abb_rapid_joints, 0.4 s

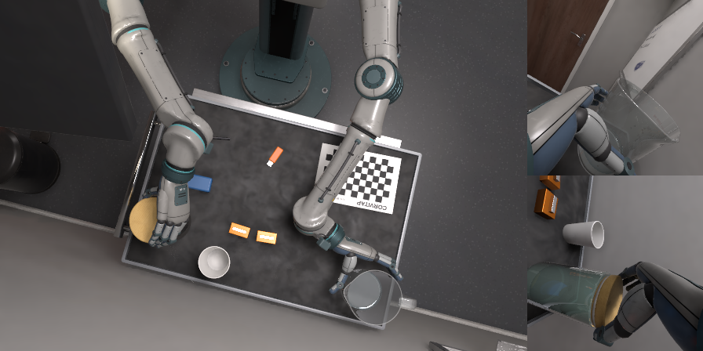R joints 117 20 69 68 -96 -69 25, 755 -126 186, 43 -62 -66, 82 57 0, 92, tips 15 -4 123, 21 104 119, 4 104 123, -12 97 120, -28 96 101. L joints 93 19 60 42 6 91 -22, 802 375 76, 89 38 -26, 40 -92 0, 93, tips 15 34 108, 22 -126 103, 4 -124 110, -12 -123 107, -30 -116 87. Torso joints 802. Camera 732 97 1155, -12 -2 -99, -23 97 1
T_ROB_R: MoveAbsJ [116.5,20.3,68.8,67.5,-96.4,-69.0,25.1], vmax, fine, tool0;
T_ROB_R: g_MoveTo 92.4;
T_ROB_R: Set_thumb [15.2,-3.7,123.0];
T_ROB_R: Set_index [21.1,103.9,118.7];
T_ROB_R: Set_middle [3.6,103.6,123.0];
T_ROB_R: Set_ring [-12.4,97.4,119.5];
T_ROB_R: Set_little [-28.1,96.0,100.9];
T_ROB_L: MoveAbsJ [93.1,19.2,59.8,41.8,6.0,91.4,-21.9], vmax, fine, tool0;
T_ROB_L: g_MoveTo 93.1;
T_ROB_L: Set_thumb [15.2,33.5,107.6];
T_ROB_L: Set_index [21.5,-126.1,103.3];
T_ROB_L: Set_middle [4.1,-123.7,110.4];
T_ROB_L: Set_ring [-12.4,-123.4,107.4];
T_ROB_L: Set_little [-30.0,-115.9,86.9];
Set_torso [802.2];

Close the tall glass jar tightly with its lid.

T_ROB_R: MoveAbsJ [116.7,20.3,68.5,68.5,-96.6,-69.3,26.3], vmax, fine, tool0;
T_ROB_R: g_MoveTo 77.9;
T_ROB_R: Set_thumb [15.5,40.3,117.0];
T_ROB_R: Set_index [19.5,80.0,122.9];
T_ROB_R: Set_middle [5.1,80.4,124.0];
T_ROB_L: MoveAbsJ [93.1,19.3,59.8,41.7,6.0,91.3,-21.9], vmax, fine, tool0;
T_ROB_L: g_MoveTo 93.0;
T_ROB_L: Set_thumb [14.6,30.4,108.0];
T_ROB_L: Set_index [21.5,-125.1,104.7];
T_ROB_L: Set_middle [4.1,-125.7,108.5];
T_ROB_L: Set_ring [-12.3,-125.9,105.3];
T_ROB_L: Set_little [-30.2,-119.9,81.9];
